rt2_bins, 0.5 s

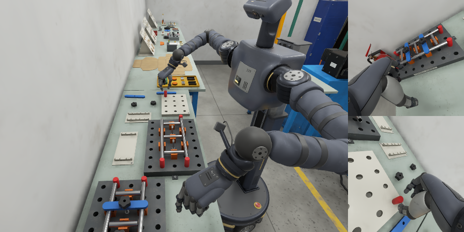R 405 -378 940, 0 0 -100, 97 25 0, 18, tips 15 24 124, 16 70 126, 6 43 74, -10 40 66, -22 39 59. L 552 466 1033, 0 0 -100, -100 0 0, 54, tips 15 0 124, 15 -94 126, 6 -43 74, -10 -40 66, -22 -39 59. Base. Camera 698 717 1504, -25 -78 -57, -95 30 1

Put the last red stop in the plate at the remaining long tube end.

0 127 129 111 129 128 128 215 128 130 128 128 125 128 128 128 128 128 128 128 128 128 128 128 128 128 128 128 128 111 128 128 128 128 128 128 128 128 128 128 128 128 128 128 128 128 128 128
